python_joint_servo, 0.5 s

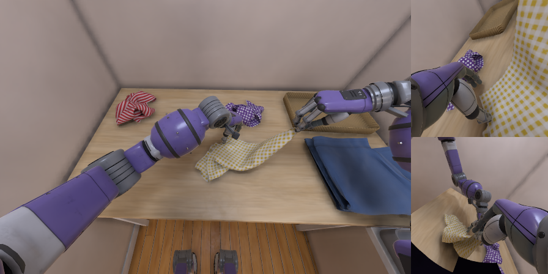R joints 40 47 10 102 106 -97 -58, 415 -268 1002, 6 37 -93, 16 91 37, 0, tips 15 43 123, 25 52 126, 7 52 124, -10 43 55. L joints 67 9 -59 88 29 -67 19, 511 -104 835, 0 0 -100, -74 67 0, 70, tips 14 -5 125, 24 -89 126, 6 -89 125, -10 -40 66. Torso joints 444. Base. Head 0 54. Camera 154 0 1318, 58 0 -81, 0 -100 0
right.servo_j([0.695, 0.819, 0.177, 1.772, 1.859, -1.686, -1.013])
right.gripper.move(0.000)
right.move_thumb(0.015, 0.043, 0.123)
right.move_index(0.025, 0.052, 0.126)
right.move_middle(0.007, 0.052, 0.124)
right.move_ring(-0.010, 0.043, 0.055)
left.servo_j([1.169, 0.154, -1.037, 1.532, 0.510, -1.171, 0.333])
left.gripper.move(0.070)
left.move_thumb(0.014, -0.005, 0.125)
left.move_index(0.024, -0.089, 0.126)
left.move_middle(0.006, -0.089, 0.125)
left.move_ring(-0.010, -0.040, 0.066)
torso.move(0.444)
base.move(0.000, 0.000, 0.000)
head.move(0.000, 0.950)

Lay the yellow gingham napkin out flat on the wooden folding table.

right.move_thumb(0.017, 0.059, 0.116)
right.move_index(0.021, 0.041, 0.121)
right.move_middle(0.006, 0.045, 0.120)
right.move_ring(-0.010, 0.042, 0.056)
left.servo_j([1.142, 0.150, -1.047, 1.495, 0.491, -1.122, 0.323])
left.move_thumb(0.015, -0.005, 0.125)
left.move_index(0.024, -0.090, 0.126)
left.move_middle(0.006, -0.090, 0.125)
